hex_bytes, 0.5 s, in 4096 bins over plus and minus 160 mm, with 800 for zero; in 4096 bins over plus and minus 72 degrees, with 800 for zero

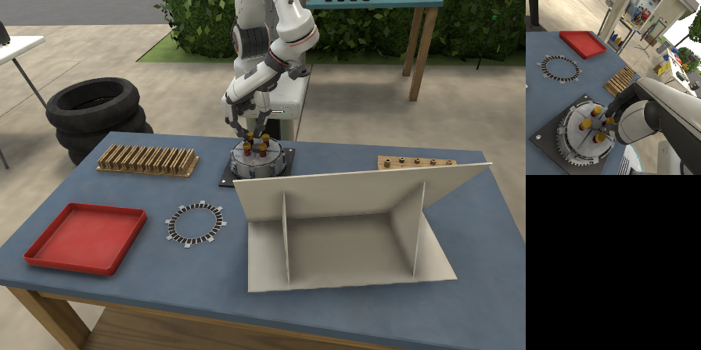R -71 530 828, -1 100 -2, -100 -1 0, 10, tips 22 50 177, 34 82 177, 8 81 178, -14 61 80, -31 59 72. Base. Camera 636, -4 64 77, 100 7 0

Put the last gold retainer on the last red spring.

81D8018057F9800E6EFFF800800800800800800800800800800800800800800800800800800
